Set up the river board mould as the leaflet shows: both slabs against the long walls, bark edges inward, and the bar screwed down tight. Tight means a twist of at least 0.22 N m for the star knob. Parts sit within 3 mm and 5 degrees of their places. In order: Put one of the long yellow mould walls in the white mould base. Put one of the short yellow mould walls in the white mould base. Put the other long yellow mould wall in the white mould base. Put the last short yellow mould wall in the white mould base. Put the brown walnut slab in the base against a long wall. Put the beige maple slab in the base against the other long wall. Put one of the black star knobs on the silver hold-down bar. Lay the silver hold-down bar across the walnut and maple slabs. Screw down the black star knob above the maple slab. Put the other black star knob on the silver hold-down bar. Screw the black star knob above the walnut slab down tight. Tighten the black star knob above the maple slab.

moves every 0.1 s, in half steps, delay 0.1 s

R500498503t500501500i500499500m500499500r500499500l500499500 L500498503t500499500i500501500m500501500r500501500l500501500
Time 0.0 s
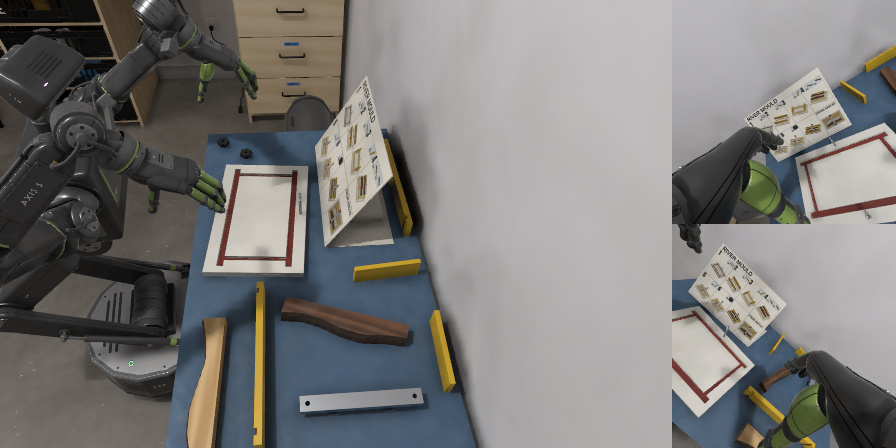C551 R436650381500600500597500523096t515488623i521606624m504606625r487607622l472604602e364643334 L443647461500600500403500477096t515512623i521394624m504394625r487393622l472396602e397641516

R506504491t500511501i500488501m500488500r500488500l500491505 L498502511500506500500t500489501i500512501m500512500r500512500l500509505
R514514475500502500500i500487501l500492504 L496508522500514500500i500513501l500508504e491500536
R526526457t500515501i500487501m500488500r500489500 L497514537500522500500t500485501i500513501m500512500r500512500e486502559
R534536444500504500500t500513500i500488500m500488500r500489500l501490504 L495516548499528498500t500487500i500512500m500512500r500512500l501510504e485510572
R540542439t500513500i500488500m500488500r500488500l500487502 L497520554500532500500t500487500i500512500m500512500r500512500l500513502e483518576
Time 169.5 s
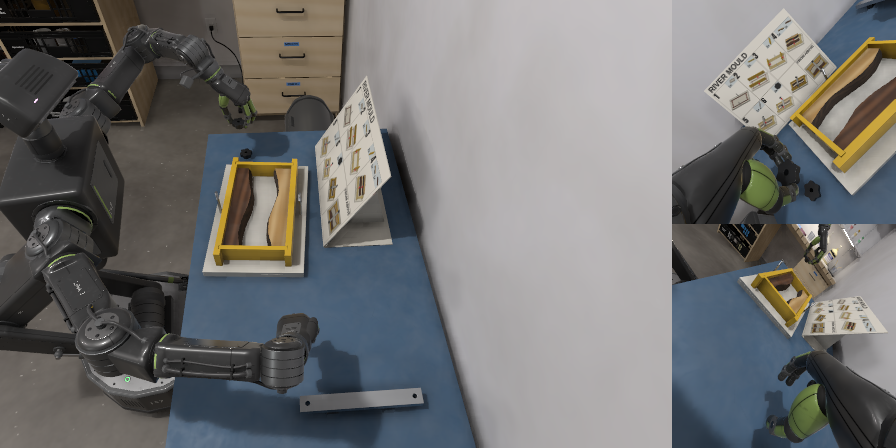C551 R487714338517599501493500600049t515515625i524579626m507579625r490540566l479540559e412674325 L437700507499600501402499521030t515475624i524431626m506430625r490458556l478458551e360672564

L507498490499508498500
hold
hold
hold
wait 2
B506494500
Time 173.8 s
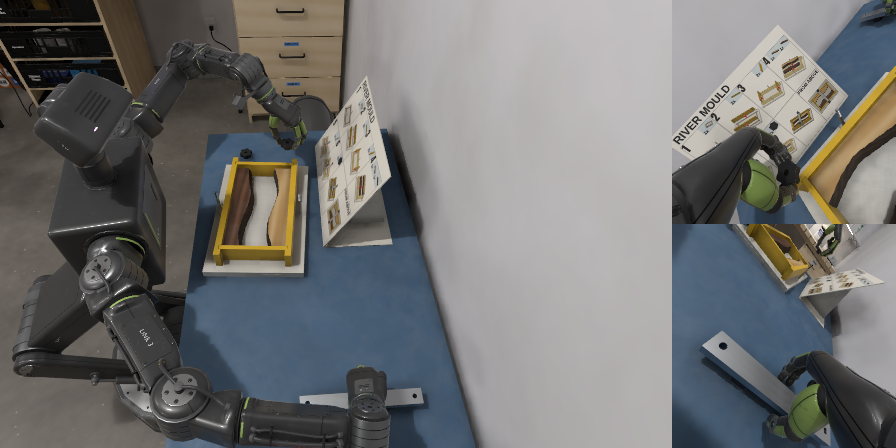C551 R520731318517598501493500600046t515516625i524577626m506577625r490540566l478539559e444681302 L473699485500600500403500526030t515475624i524431626m506430625r490458556l478458551e397672543

Ri500494500m500495500
Rt500505500i500494500m500495500
Rt500505500i500494500m500495500
Ri500494500m500495500
Rt500505499i500499499m500495500
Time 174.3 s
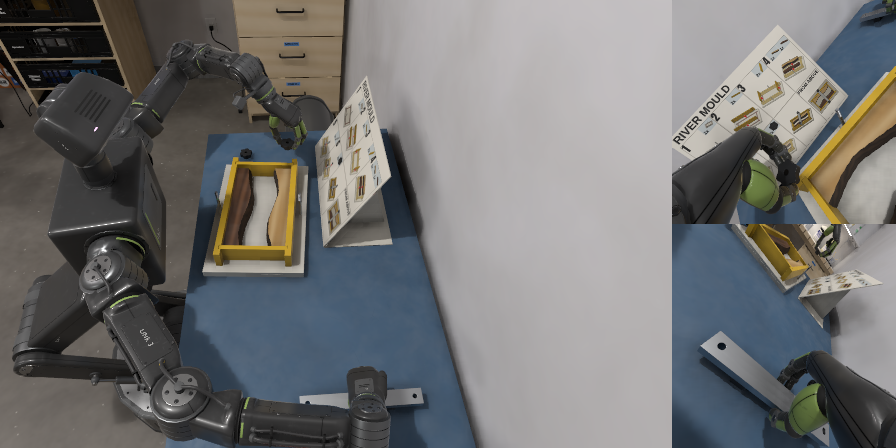C551 R521731318517598502493499600031t515524625i524569626m506570625r490540566l478539559e444681302 L473700485500600500403500526030t515475624i524431626m506430625r490458556l478458551e397672543

Rt500501499i500497499m500499500
Rt500511497i499493498m500496498r500500499
Rt501520495i498488498m499492497r500500497l501501498
Rt502527491i498485496m499488495
Rt502526492r500500497l501501497
Rr500500497
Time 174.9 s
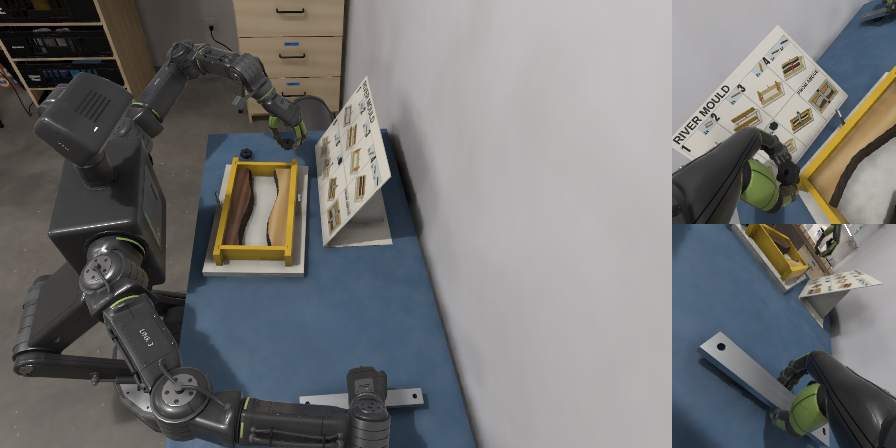C551 R521731318517598502494499600026t515526624i524567626m506568625r490540563l479540557e444681302 L473699485500600500403500526030t515475624i524431626m506430625r490458556l478458551e397672543

Ri498485496r500500497l500500498
Rr500500497l500500498 Lt500482495m500508497r500499500
R498490501
R498484501r500500497l500501498
R497476502
R495470506t503526492r500501497l500501498
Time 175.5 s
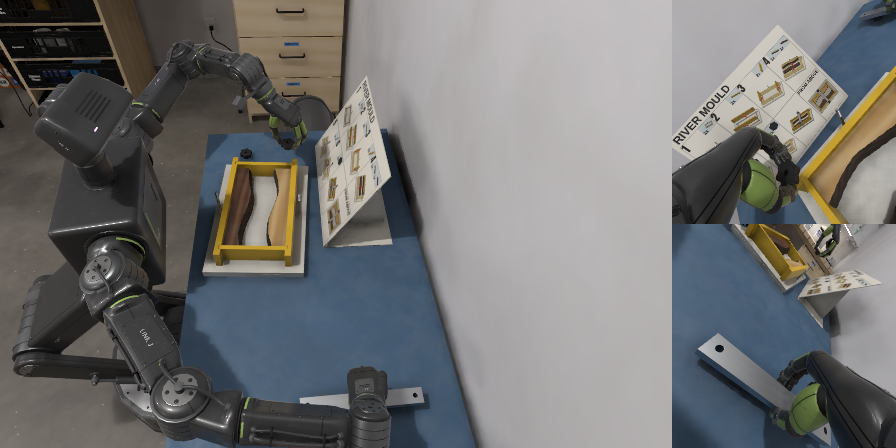C551 R521729318517598502494500600026t515526624i524567626m506568625r491540559l479540554e444681302 L474700485500600500403500526029t514475624i524431626m506430625r490457556l478458551e397672543

R491460511e496482498
R490458514
R493472510r499501499l500501499 Lt503483495
hold
hold
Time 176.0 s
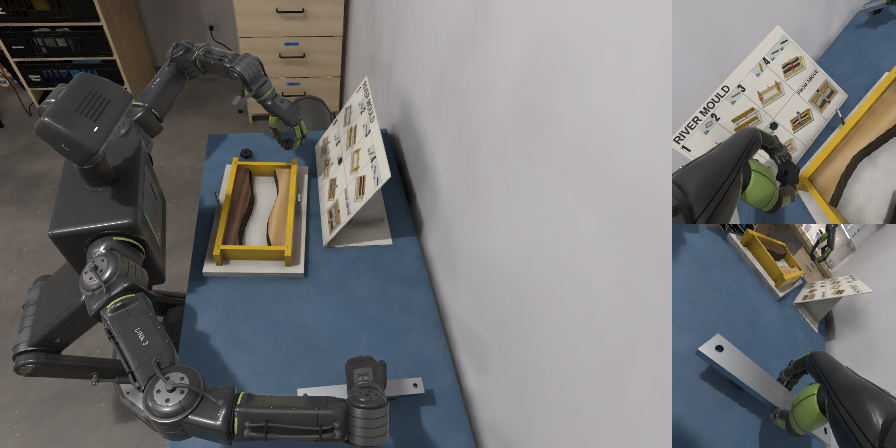C551 R519722320518598502494500600026t515526624i524567626m506568625r490541557l478541552e443678301 L473699485500600500403500526029t514475624i524431626m506430625r490457556l478458551e397672543

Ri498485495r500502499
R493492505
R479486512
R464476521500502500500
R447466533501504502500
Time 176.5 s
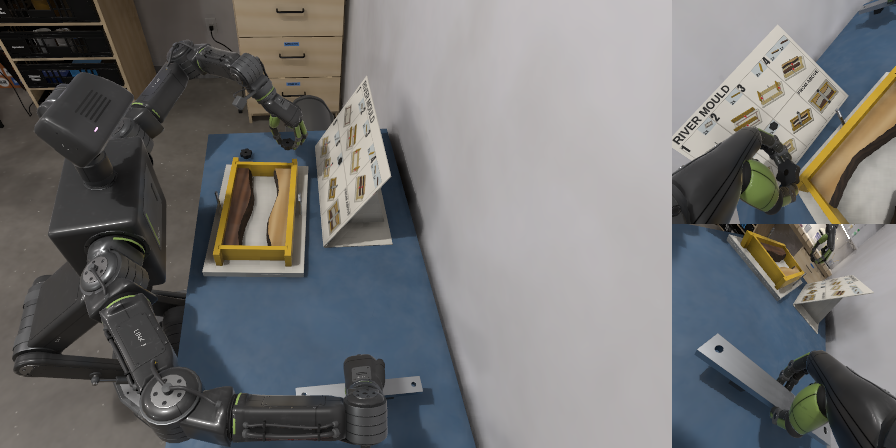C551 R518722321517598502493500600026t515526624i524567626m506568625r490543556l478542551e441678300 L474700485500600500403500526029t515475624i524431626m506430625r490457556l478458551e397672543

R437462543500506503500
R436462548500506503500
R437462553501506504500
R440466557
R443470561502504503500
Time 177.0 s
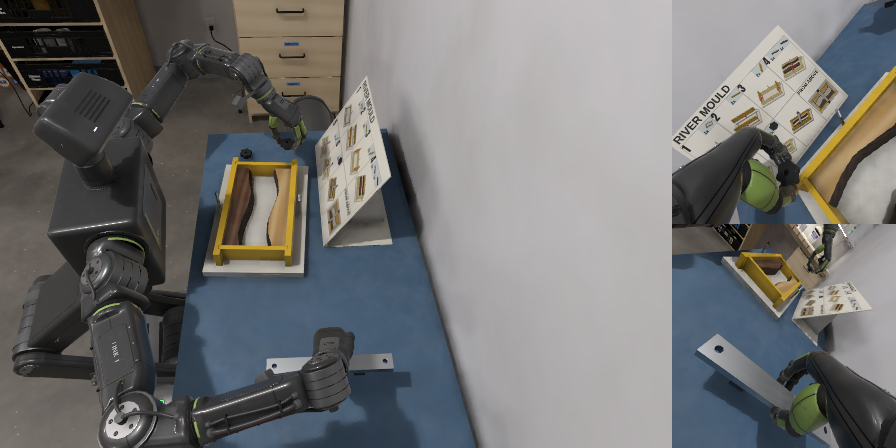C551 R500712334515599500499500600026t515526624i524567626m506568625r490543556l478542551e427681291 L473699485500600500403500526029t515475624i524431626m506430625r490457556l478458551e397672543

R446476566501504502500
R448482569501504502500
R451486572
R452486574
R451486577
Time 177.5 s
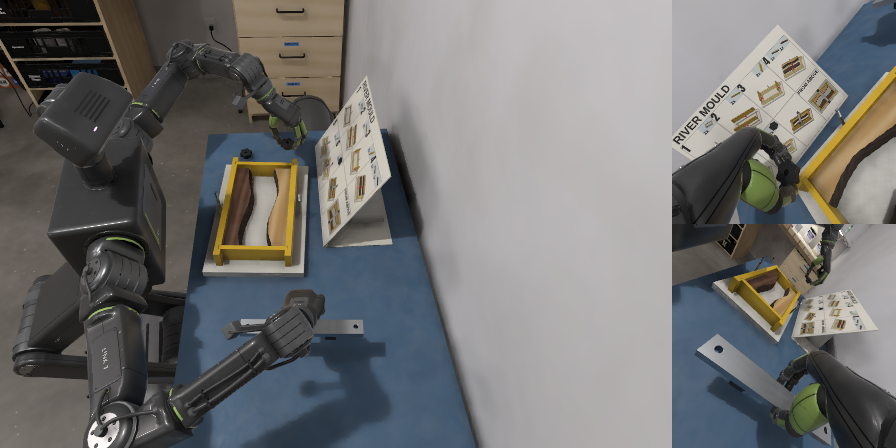C551 R488708351514599500502499600026t515526624i524567626m506568625r490543556l478542551e424683290 L473700485500600500403500526029t515475624i524431626m506430625r490457556l478458551e397672543

R453486575e506482505
R456484576
R458482579
R459486581t504526491m500489496
R461490580
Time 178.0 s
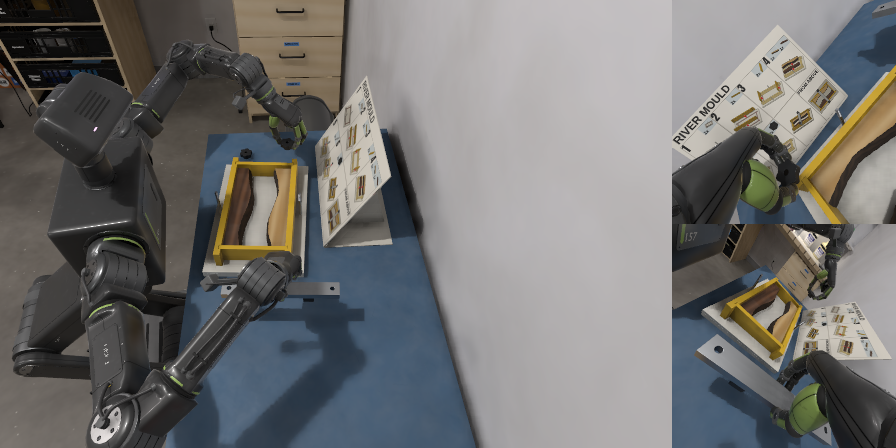C551 R475705374514599500502499600026t515526624i524567626m506568625r490543556l478542551e429676293 L473699485500600500403500526029t515475624i524431626m506430625r490457556l478458551e397672543

R463490578
R463490578e534456530
R465492579
R468496579
R471496580e542448551
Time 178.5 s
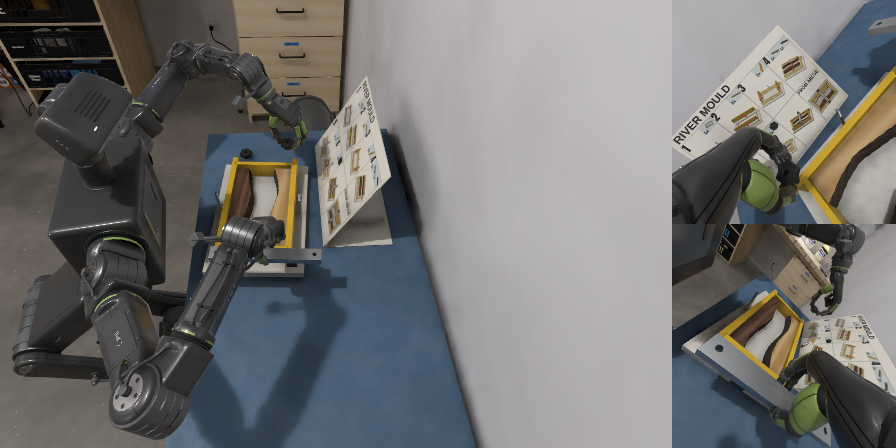C551 R466703394514599500502499600026t516526624i524567626m507567625r490543556l478542551e437667300 L473699485500600500403500526029t515475624i524431626m506430625r490457556l478458551e397672543

R472496581
R472496581
R474496580e534448572
R478496582
R482496584
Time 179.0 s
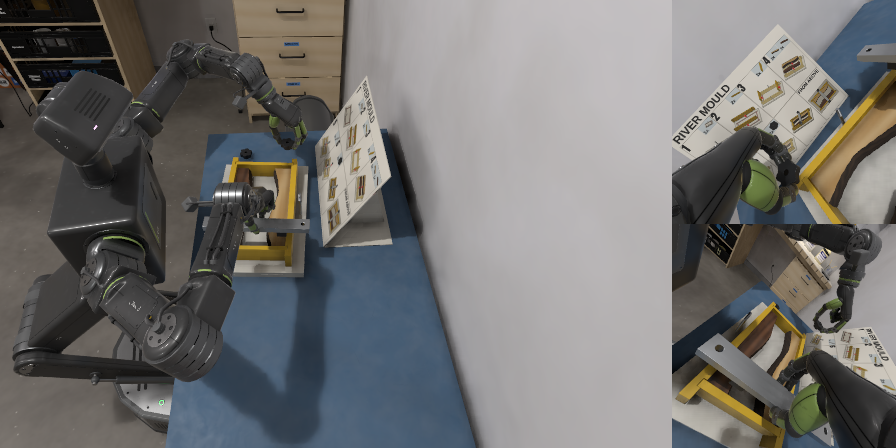C551 R458703419513599500502500600026t516526624i524567626m507567625r490543556l478542551e450650322 L473700485500600500403500526029t515475624i524431626m506430625r490457556l478458551e397672543

R487500585e524460589
R491502583 Lt503483496
R496504577
R499504567
R501502549e508488556
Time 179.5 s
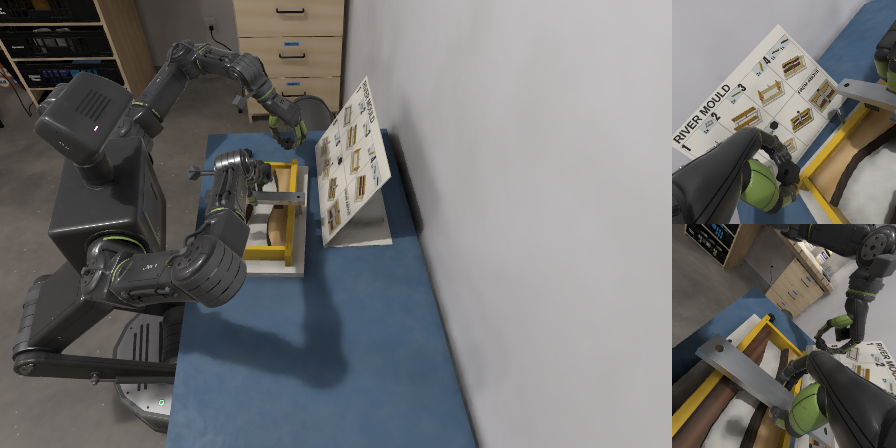C551 R456705440513599500502500600026t516526624i524567626m507567625r490543556l478542551e455643341 L473700486500600500403500526030t515475624i524431626m506430625r490457556l478458551e397672543

R499498533
R499496516
hold
hold
hold
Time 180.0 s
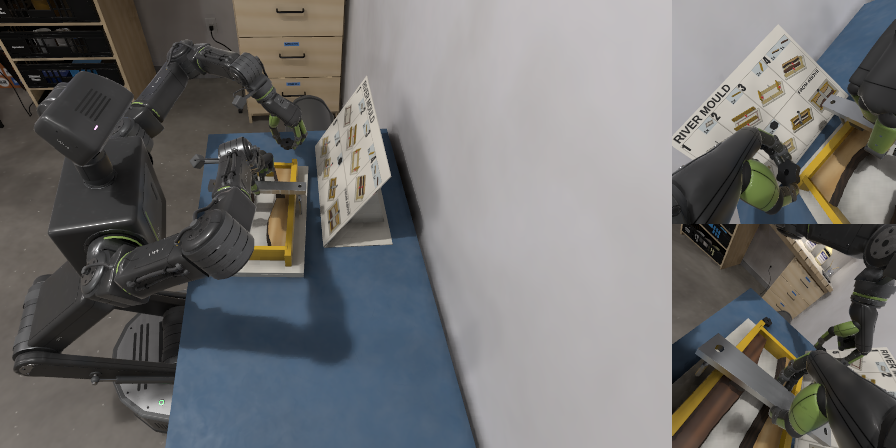C551 R456706449514599501502499600026t516526624i524567626m507567625r490543556l478542551e457641350 L473700486500600500403500526030t516475624i524431626m506430625r490457556l478458551e397672543

hold
hold
R498496494
hold
hold
hold
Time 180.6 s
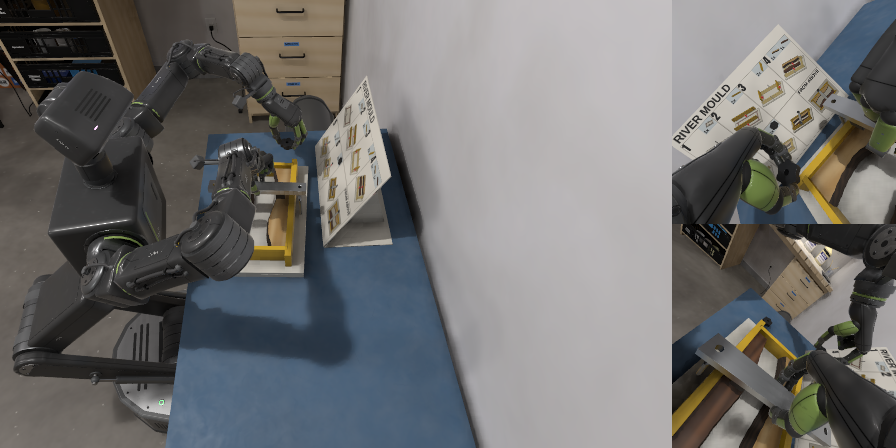C551 R456706448514599501502499600026t516526624i524567626m507567625r490543556l478542551e457641349 L473700486500600500403500526030t516475624i524431626m506430625r490457556l478458551e397672543

R498500497499498498500
R497504495
R495506496500498497500
R495502496 Lt501482496
R498500497499500498500
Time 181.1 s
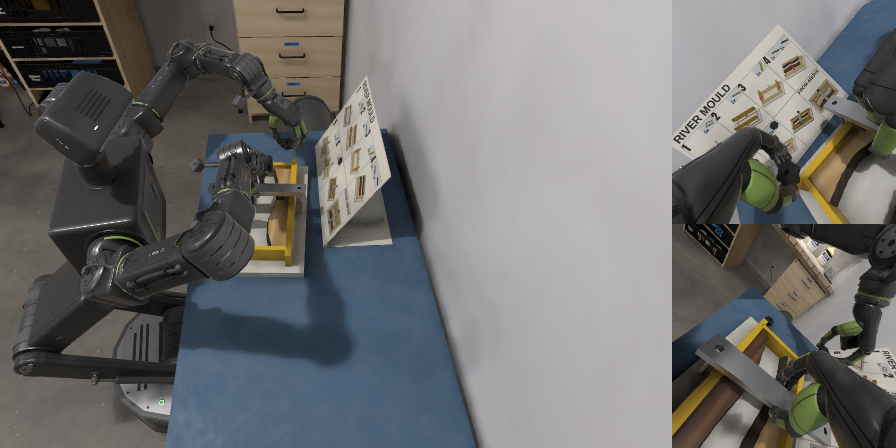C551 R456707448515599501500499600026t516526624i524567626m507568625r490543556l478542551e457641350 L473700486500600500403500526030t516475624i524431626m506430625r490457556l478458551e397672543

hold
R498496497
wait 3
R497498500
R497502500502500499500
R497504500
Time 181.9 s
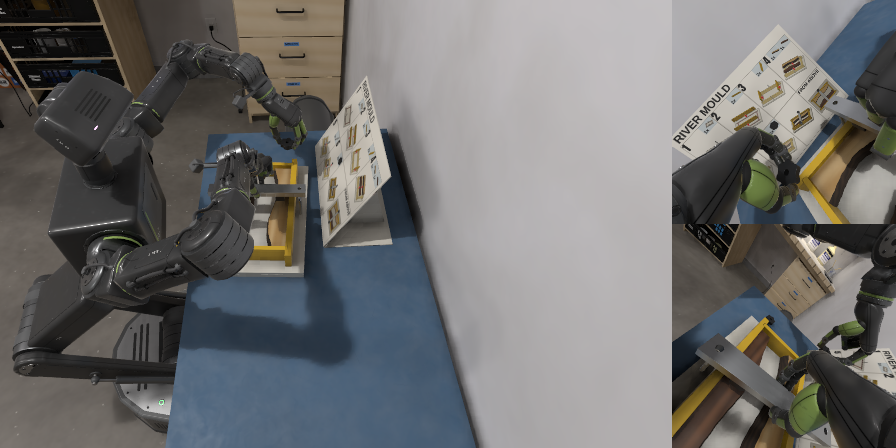C551 R455708448516599500501500600026t516526624i524567626m507567625r490543556l478542551e457641350 L473700486500600500403500526030t515475625i524431626m506430625r490457556l478458551e397672543

R499504498501500502500
R500502497
R500500497
R498500497501500502500
R498500497
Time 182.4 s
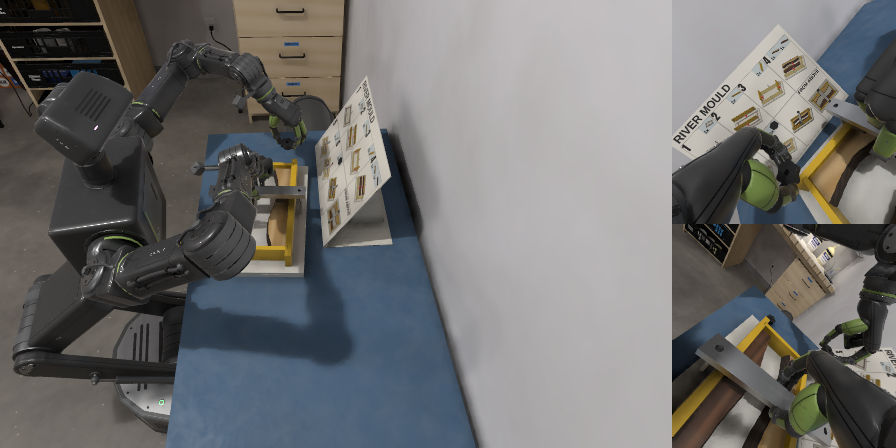C551 R456710448515599501501499600026t516526624i524567626m507567625r490543556l478542551e457642350 L473700486500600500403500526030t515475625i524431626m506430625r490457556l478458551e397672543

hold
R499496498
hold
hold
R498506497498500501500
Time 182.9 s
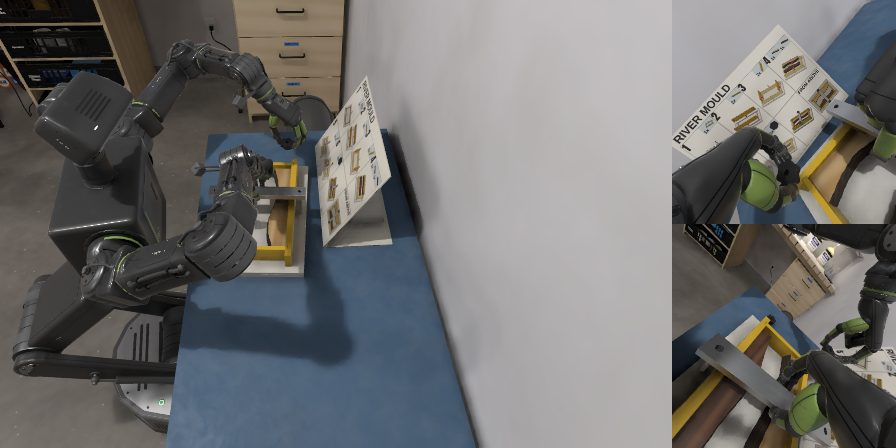C551 R456710448514599501501499600026t516526624i524567626m507567625r490543556l478542551e458642350 L473700486500600500403500526030t515475625i524431626m506430625r490457556l478458551e397672543

R498516497e501500509
R499520498
R499518498
R498514497
R498506497
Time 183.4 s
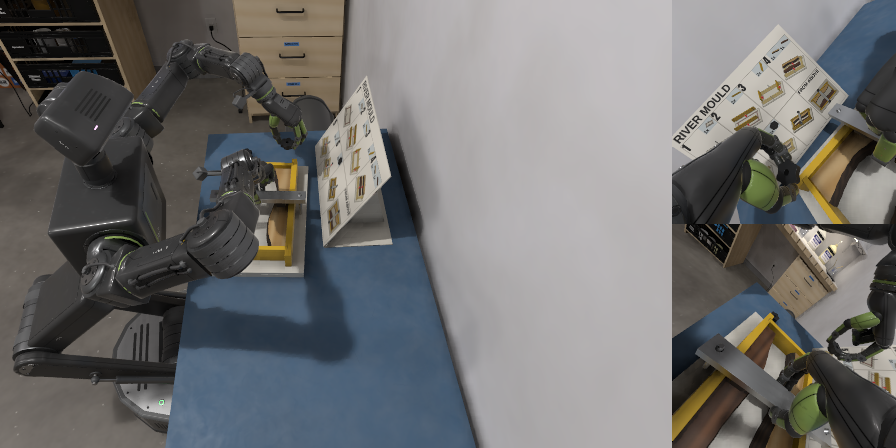C551 R456715448514599500501500600026t516526624i524567626m507567625r490543556l478542551e458643352 L473700486500600500403500526030t515475625i524431626m506430625r490457556l478458551e397672543

R498502497
R498502497
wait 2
R498502497t501513497i499492498m500495499
Rt500499500i500499500m500499500
Rt500498500i500502500m500502500
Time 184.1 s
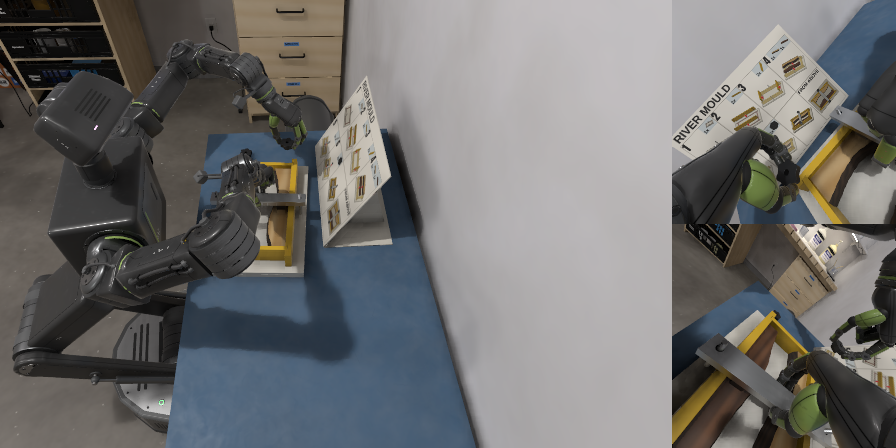C551 R456717448514599501501499600027t516525624i524567626m507568625r490543556l478542551e459643352 L473700486500600500403500526030t515475625i524431626m506430625r490457556l478458551e397672543

Rt500496500i500504500m500504500
Rt500491500i500511500m500511500r500499502l500499501
R499498498t500490500i499512499m500512500r500497503l501498505
Rt500493500i499507499m500506500r500499505l500499503
Rt500498500r500499503l501498505
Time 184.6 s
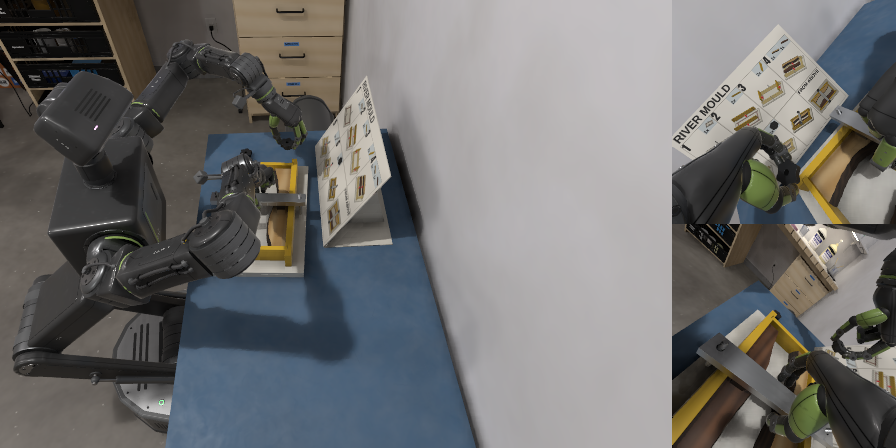C551 R455717448514599500501500600048t515516625i524579625m507579625r490541558l478540554e459643352 L473700486500600500403500526030t515475625i524431626m506430625r490457556l478458551e397672543

Ri500499500r500501505l500499504
Rr500499505
Rr500499505l500500502
hold
Rl501500501
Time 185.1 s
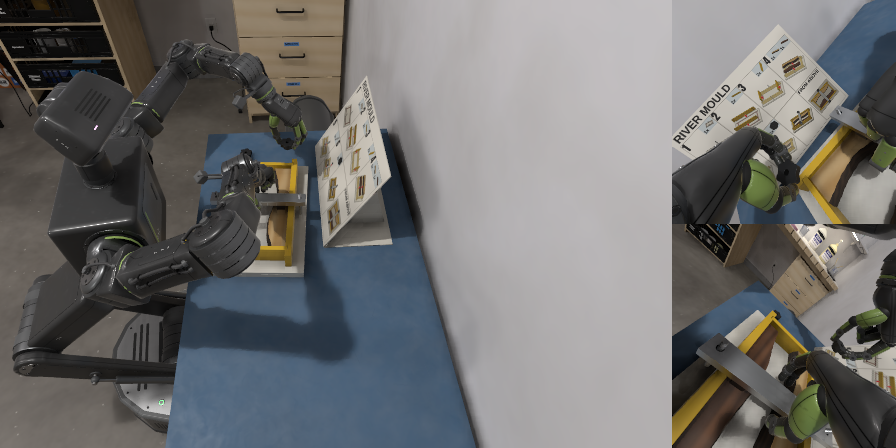C551 R455717448514599500501500600049t515515625i524579625m507579625r490540566l478539559e459643352 L473700486500600500403500526030t515475625i524431626m506430625r490457556l478458551e397672543

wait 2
R499478498
R498458497500502500500
R498450480500508503500e480484472 Lt500482495m499507498
R500454458500512503500
R500466438501514502500
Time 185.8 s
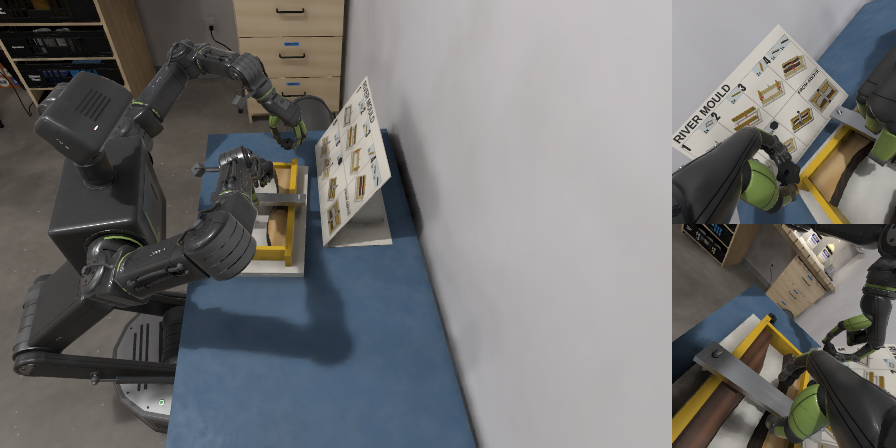C551 R455710446513599500503500600049t515515625i524579625m507579625r490540566l479539559e456641349 L473700486500600500403500526029t515475625i524431626m506430625r490457556l478458551e397672543

R502480427500514503500 L499496496500498500500
R506490422500514503500e475510424 L502498489500492500500
R506496422500514503500 L506498481500482500500
R506498419501516504500 L507498473500474500500
R507498417499518506500e465530420 L508498470502468499500
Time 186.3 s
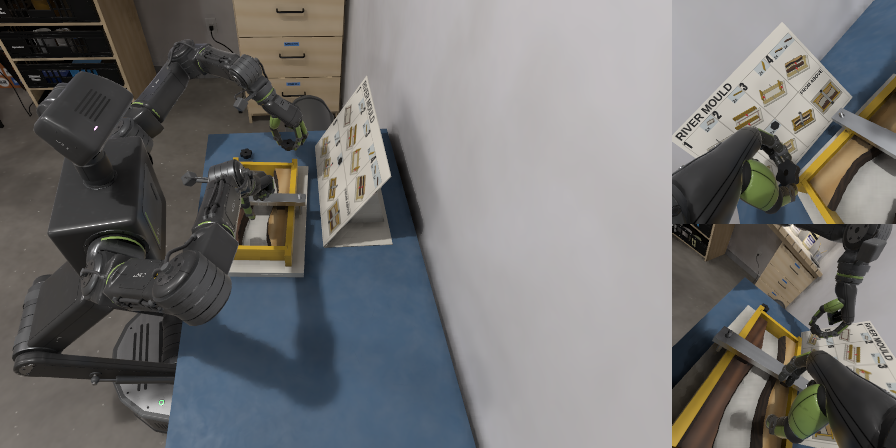C551 R457705427511599499517499599049t515515625i524579625m507579625r490540566l479539559e449643329 L474699484500600500402500519029t514475624i524431626m506430625r490457556l478458551e399671542

R507498417500520507500 L508498467502466499500t503483496
R506500419502520506500 L506498467500466500500
R507502421502518506500e456546428 L507498468500464500500
R510506424502518506500 L508498470500464500500
R509506430501518504500 L508498470500466500500
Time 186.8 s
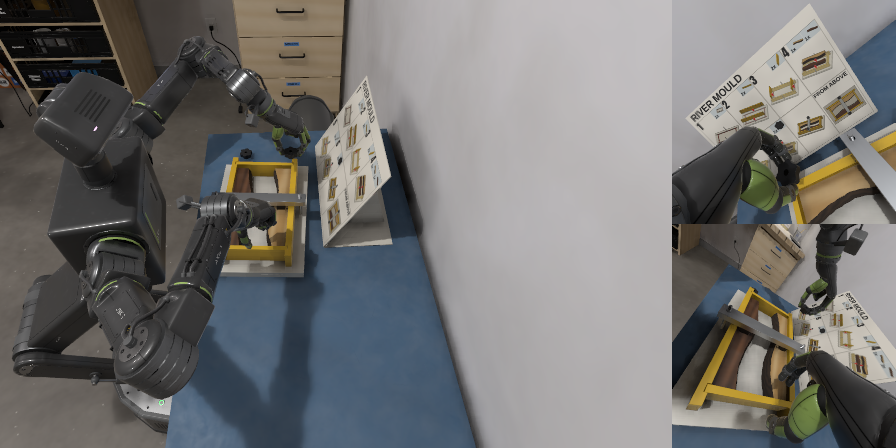C551 R459705402504600500536499593048t515515625i524579625m507579625r490540566l479539559e436658303 L477700474500600500401500483030t515475625i524431626m506430625r490457556l478458551e412663533

R506508437499516506500 L506500471500466500500
R505506452498512504500 L507502473500466500500
R504504468500508503500 L506502474500466500500e536474454
R501502484 L504502475500466500500
R499500496 L504500475500466500500
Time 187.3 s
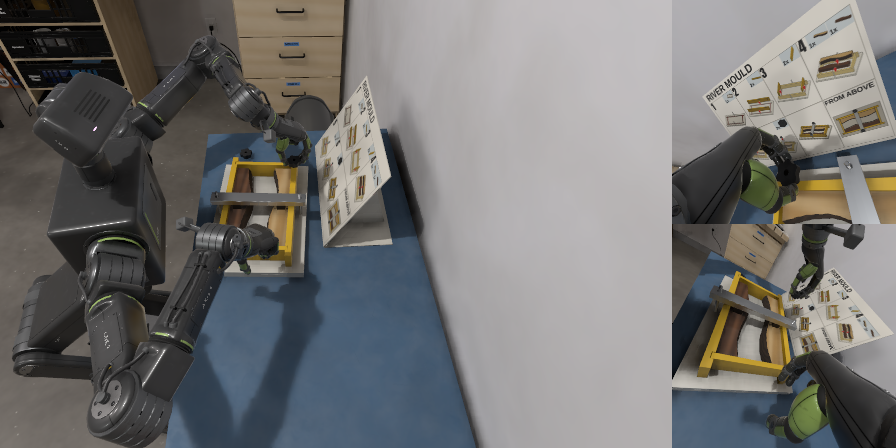C551 R461708389500600500546500589048t515515625i524579625m507579625r490540566l479539559e429668295 L479700467500600500411500455030t515475625i524431626m506430625r490457556l478458551e420659524

R498498501 L504502475500464500500
L505502477500464500500e526474447
L505502477500466500500e518464446
L504502478500466500500e514464443
L504504478500466500500e513466442
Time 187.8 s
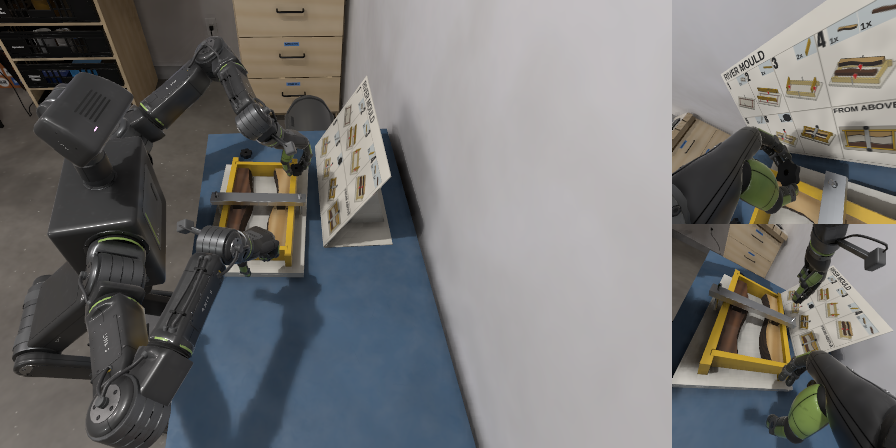C551 R461708388500600500547500588048t515515625i524579625m507579625r490540566l479539559e429669295 L481701460500600500431500428030t515475625i524431626m506430625r490457556l478458551e428652510

L504506478500466500500e513470442
L502506479500466500500e511476443
L502506479500466500500
L502506479500466500500
L500506480500466500500e513492449
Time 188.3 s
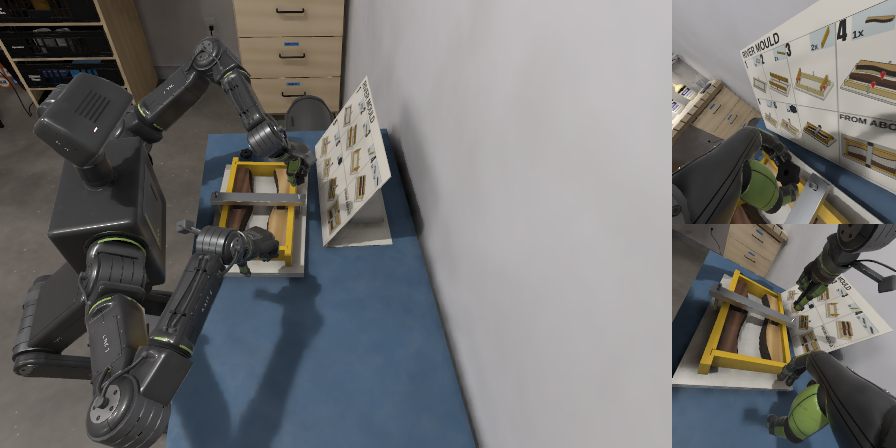C551 R461708388500600500547500588048t515515625i524579625m507579625r490540566l479539559e429669295 L482703453500600500458500409030t515475625i524431626m506430625r490457556l478458551e431645495

L500508480500470500500e506484449
L500506483500472500500
L499504488500478500500e507498468
L500502493500486500500
L498500497499492498500
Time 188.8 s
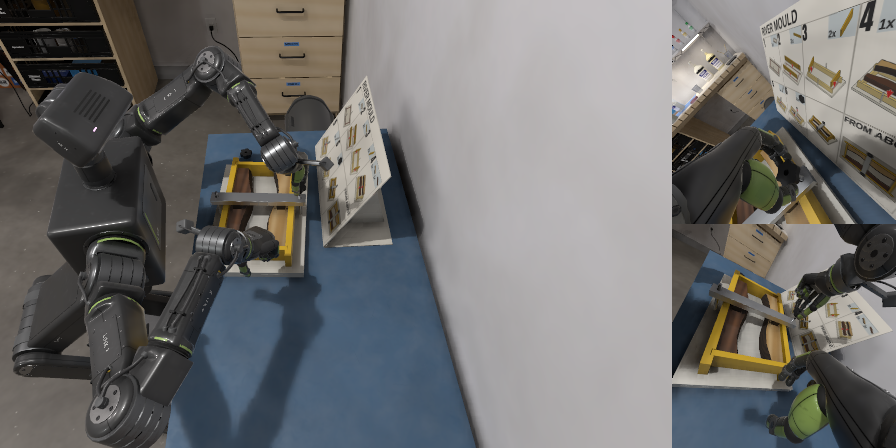C551 R461708388500600500547500588048t515515625i524579625m507579625r490540566l479539559e429668295 L483706448500600500485500401030t515475625i524431626m506430625r490457556l478458551e434644483

L498500501e498498494
hold
hold
hold
hold
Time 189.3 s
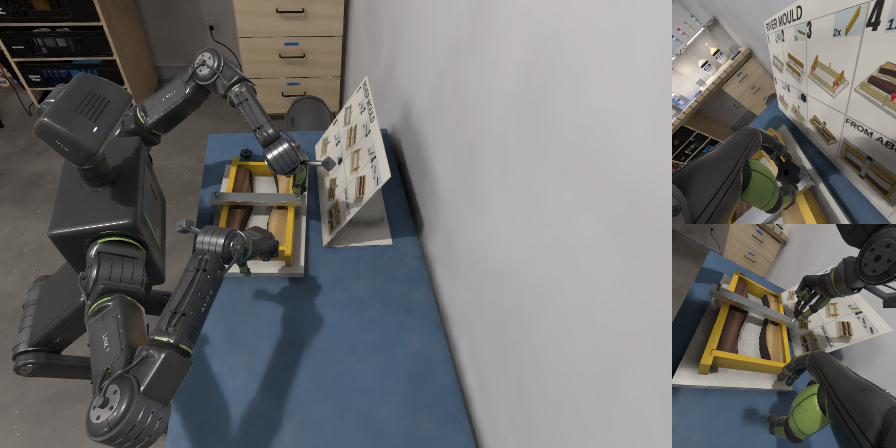C551 R461708388500600500547500588048t515515625i524579625m507579625r490540566l479539559e429669295 L483706447500600500488500401030t515475625i524431626m506430625r490457556l478458551e434643481

R498498504
hold
R498498504
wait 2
L497502502
L500506503
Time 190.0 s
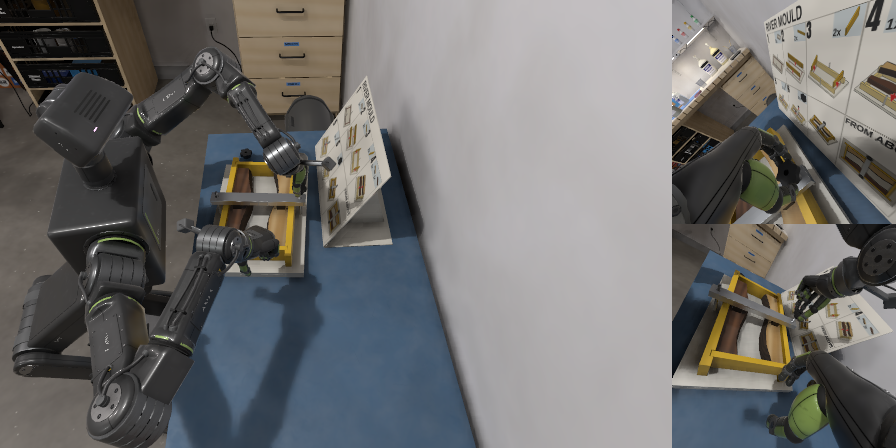C551 R461708389500600500547500588048t515515625i524579625m507579625r490540566l479539559e429668295 L483706447500600500488500401030t515475625i524431626m506430625r490457556l478458551e434643481

L500506503
L498506501
L498504501
L498502501
hold
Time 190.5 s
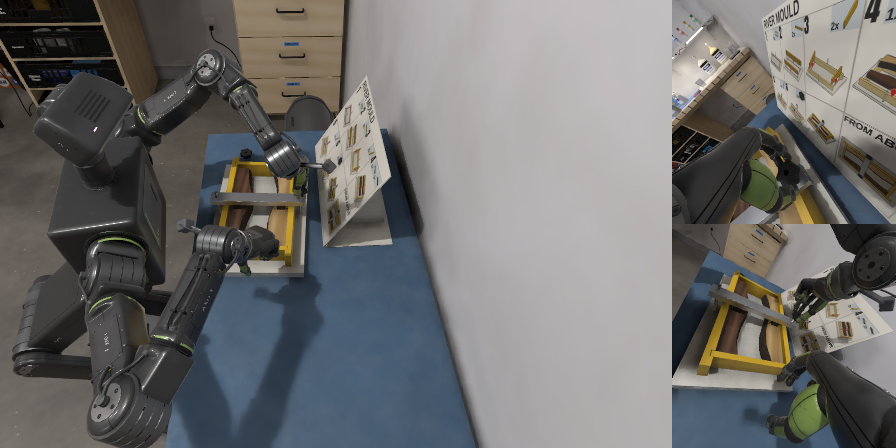C551 R461708389500600500547500588048t515515625i524579625m507579625r490540566l479539559e429668295 L483708448500600500488500401030t515475625i524431626m506430625r490457556l478458551e435645481

hold
L497498502
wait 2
L498500501
hold
L497502502
L497502502
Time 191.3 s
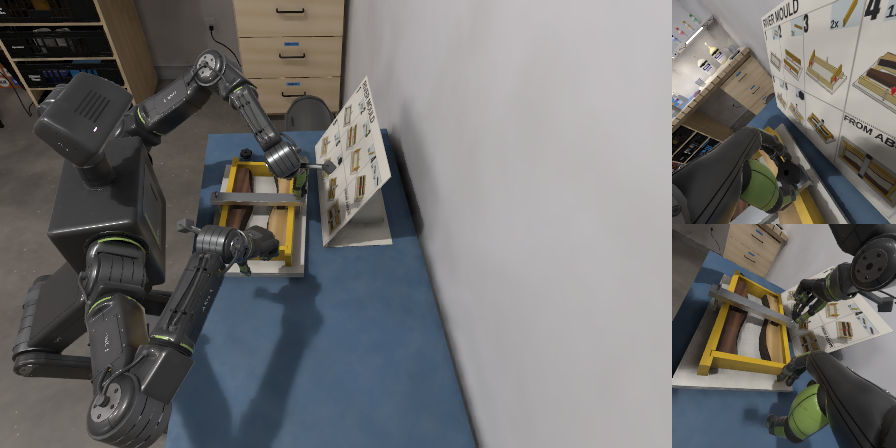C551 R461708389500600500547500588048t515515625i524579625m507579625r490540566l479539559e429668295 L483708448500600500488500401030t515475625i524431626m506430625r490457556l478458551e435645481

hold
hold
hold
L498500501
L498502501
L497504502
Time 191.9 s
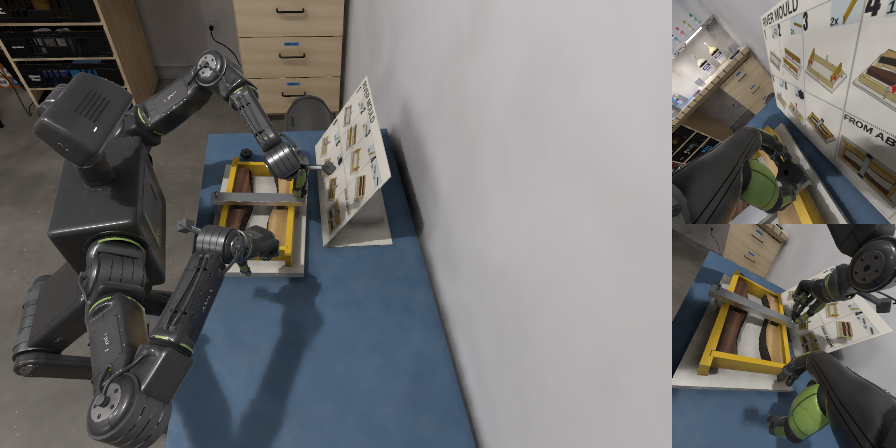C551 R461708389500600500547500588048t515515625i524579625m507579625r490540566l479539559e429668295 L483709448500600500488500401030t515475625i524431626m506430625r490457556l478458551e435645482

L497504502
hold
hold
L497500502
L497502502
hold
L500504503
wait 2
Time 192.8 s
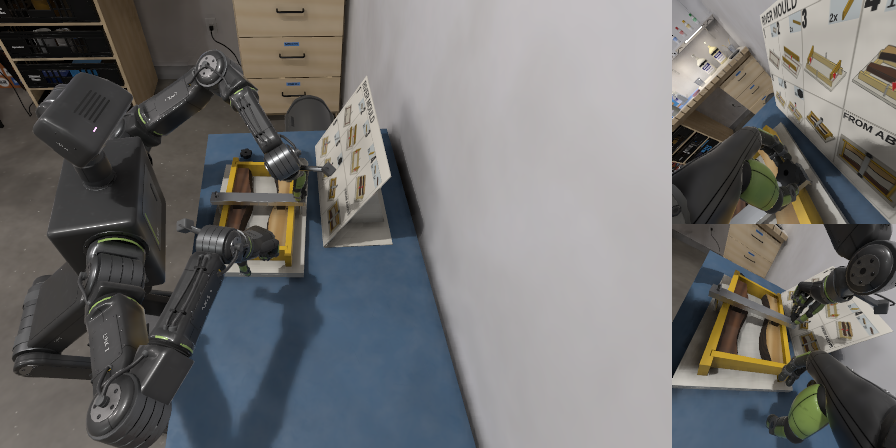C551 R461708389500600500547500588048t515515625i524579625m507579625r490540566l479539559e429668295 L483710448501600500488500401030t515475625i523431626m506430625r490457556l478458551e435645482

hold
L497502502500526500500
L497502502500554500500
L500504503498578501500e477488551
L498502501500594503500t500482495i499510497m501506498
L498502501500602500500
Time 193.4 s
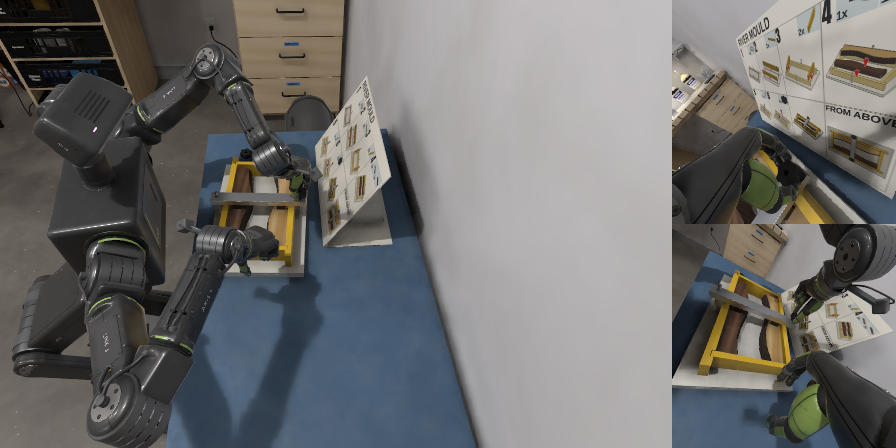C551 R461708389500600500547500588048t515515625i524579625m507579625r490540566l479539559e429668295 L483710448500600500454500411030t515475625i523431626m506431625r490457556l478458551e432644489

L498502501500604500500e469514591
L498502501500604500500
L498502501500604500500
L497502502499602498500e468546582
L497502502499598498500
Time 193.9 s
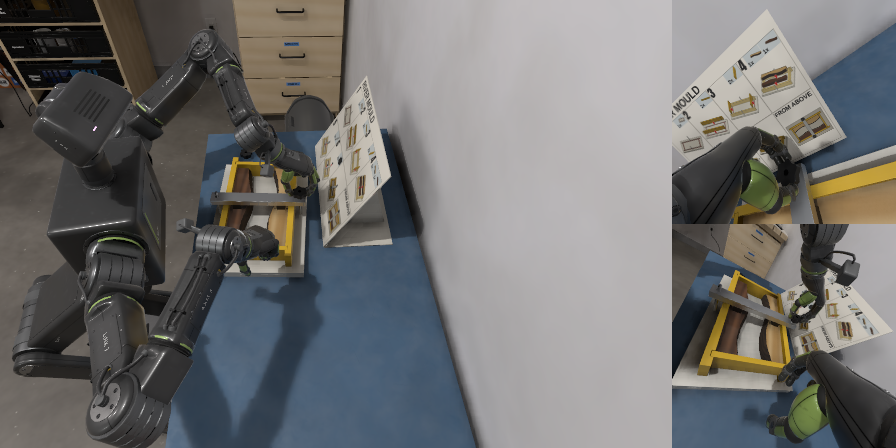C551 R461708389500600500547500588048t515515625i524579625m507579625r490540566l479539559e429668295 L483710448499600500401499487029t514475624i524431625m507430625r490457556l478458551e424649513

L497502502500594500500
L498502501498590501500
L498502501498588501500e508572529
L498500501499588498500e526596516
L498500501499590498500t503483496e539604496
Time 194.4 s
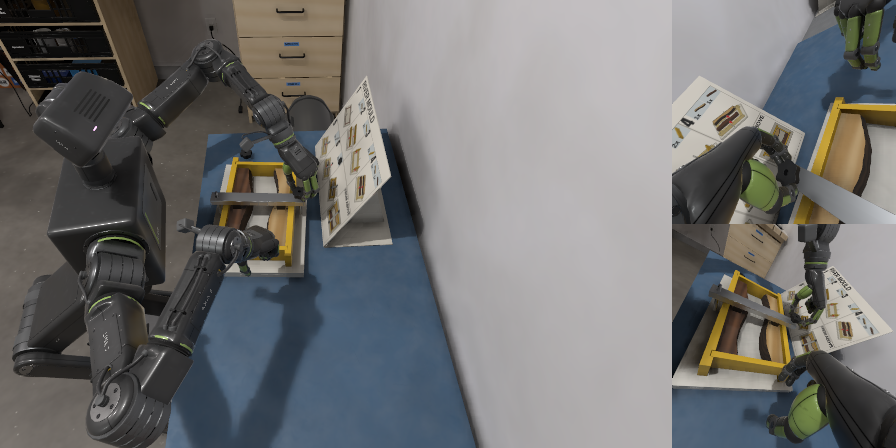C551 R461708389500600500547500588048t515515625i524579625m507579625r490540566l479539559e429668295 L483710448500600501426499568029t514475624i524431625m507430625r490457556l478458551e421664526

L498502501498596501500
L498502501498596501500
L497502500500578500500
L496502501500554500500
L496500501500528500500
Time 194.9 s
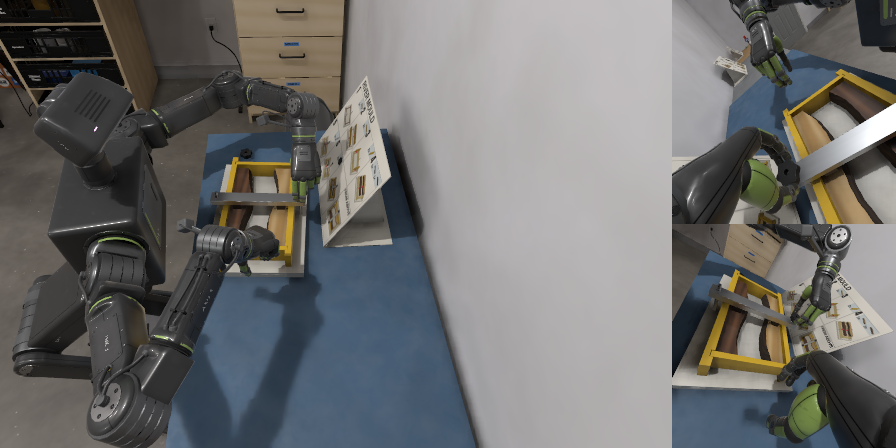C551 R461708389500600500547500588048t515515625i524579625m507579625r490540566l479539559e429668295 L484710448500600500500500600029t515475624i524431625m507430625r490457556l478458551e432682519

hold
hold
L497502502500526500500
L497502502501552502500
L498502501501574502500e538496436
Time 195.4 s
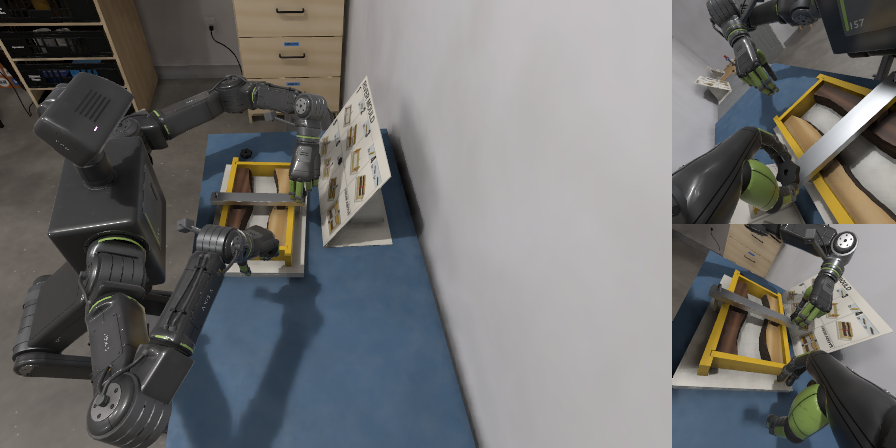C551 R461708389500600500547500588048t515515625i524579625m507579625r490540566l479539559e429668295 L483710448501600500519500598029t515475624i524431625m507430625r490457556l478458551e435683515

L497502502500588500500
L497500502500578500500e530486432
L497500502500556500500e520476449
L497500502500530500500
hold
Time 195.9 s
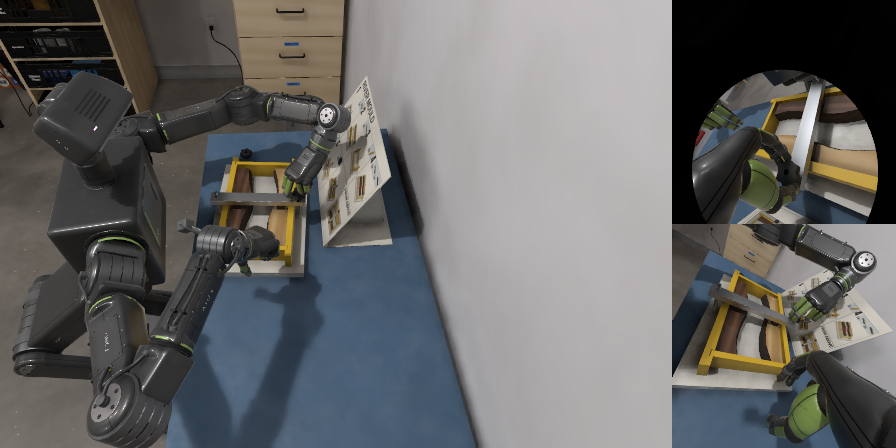C551 R461708389500600500547500588048t515515625i524579625m507579625r490540566l479539559e429668295 L483711448500600499576500565029t515475624i524431625m507430625r490457556l478458551e444679499

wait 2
Lt501486497i499507499m499505499
Lt500495499i500502500m500502500
Lt500501500i500499500m500499500
Lt500503500i500497500m501497500
Lt500505500i500495500m500495500
Lt501510500i500490500m500491500r500502503l500502504
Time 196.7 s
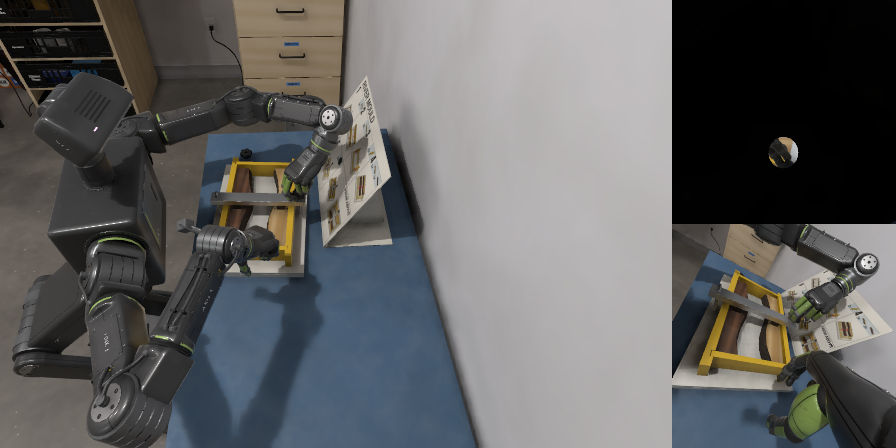C551 R461708389500600500547500588048t515515625i524579625m507579625r490540566l479539559e429668295 L483711448500600499578500562033t515477625i523429625m507429625r490457556l478458551e444679497

L498498501500502500500t501508500i500494500m499494500r500503504l500501503
Lt500504500r500502506l501502506
Lr500501503
Lr500500502l500500503
Lr500500502l500500502
